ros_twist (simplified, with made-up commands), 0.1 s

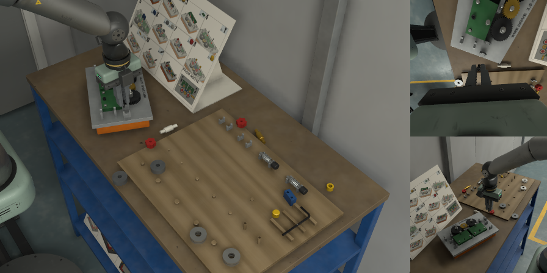R 423 -79 132, -1 -1 -100, 100 3 -1, 9. Base. Camera -37 -1047 1040, 43 56 -71, 80 -60 0

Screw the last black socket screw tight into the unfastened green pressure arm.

twist: {linear: {x: 0.026, y: 0.206, z: 0.002}, angular: {x: -0.03, y: 0.06, z: 1.39}}
gripper: {position: 0.000}
cmd_vel: {linear: {x: 0.000, y: 0.000}, angular: {z: 0.00}}
